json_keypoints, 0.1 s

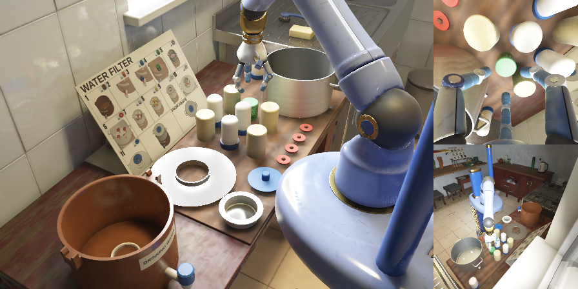R 569 -240 135, 0 -1 -100, 93 37 0, 59, tips 0 -38 147, 32 19 146, -32 19 147. Base. Camera -144 671 805, 54 -57 -62, -73 -68 -1
{"arm": {"points": [569.6, -239.6, 254.8, 532.6, -255.0, 135.0, 606.2, -225.4, 134.7], "thumb": [0.0, -38.4, 146.8], "index": [32.3, 18.6, 146.4], "middle": [-32.1, 18.8, 146.7]}, "base": [0.0, 0.0, 0.000]}

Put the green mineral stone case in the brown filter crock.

{"arm": {"points": [570.4, -240.9, 235.1, 529.8, -257.7, 115.3, 610.6, -225.3, 115.0], "thumb": [0.0, -41.8, 146.7], "index": [35.8, 20.6, 146.3], "middle": [-35.8, 21.0, 146.6]}, "base": [0.0, 0.1, 0.000]}
